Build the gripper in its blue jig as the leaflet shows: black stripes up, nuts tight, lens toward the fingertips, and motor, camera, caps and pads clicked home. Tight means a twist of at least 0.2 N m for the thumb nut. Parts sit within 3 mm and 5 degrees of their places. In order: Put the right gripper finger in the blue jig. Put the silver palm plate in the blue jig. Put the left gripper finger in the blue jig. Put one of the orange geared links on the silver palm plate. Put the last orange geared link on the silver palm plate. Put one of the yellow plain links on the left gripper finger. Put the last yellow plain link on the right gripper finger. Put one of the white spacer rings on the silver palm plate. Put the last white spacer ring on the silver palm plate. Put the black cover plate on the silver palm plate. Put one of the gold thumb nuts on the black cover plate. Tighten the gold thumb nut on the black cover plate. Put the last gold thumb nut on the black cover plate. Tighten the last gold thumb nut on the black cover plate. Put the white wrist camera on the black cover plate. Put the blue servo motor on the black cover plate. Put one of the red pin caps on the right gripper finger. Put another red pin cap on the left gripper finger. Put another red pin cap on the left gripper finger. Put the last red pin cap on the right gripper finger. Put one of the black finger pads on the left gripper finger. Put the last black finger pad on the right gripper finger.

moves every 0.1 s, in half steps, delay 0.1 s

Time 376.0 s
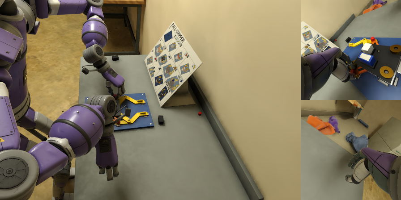C545 R482663328500600500521500402028t515525624i524568625m506569625r490540566e441602289 L473675429501600501405500531012t514469624i524441625m505442625r490457556e436597505

Lt501507500r500503506
Lt501504500m501493500r500503507
Li500497500r500501506
Lr500500504
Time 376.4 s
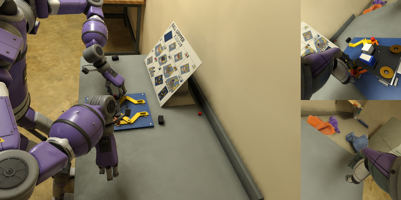C545 R482663328500600500521500402028t515525624i524568625m506569625r490540566e441602289 L473675429501600501405500531027t515475624i524433625m506433625r490460562e436597505

Lm500499500
Lr500500501
L498502499r500500501
Le503494499
hold
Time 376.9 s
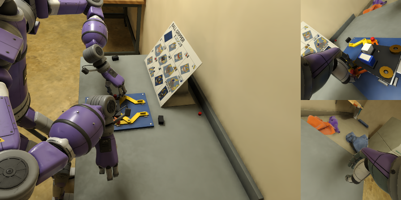C545 R482663328500600500521500402028t515525624i524568625m506569625r490540566e441602289 L472675429501600501405500531027t515474624i524432625m506432625r490460566e437597505

hold
L499500502
L503492507500496500500
L508480513498490499500
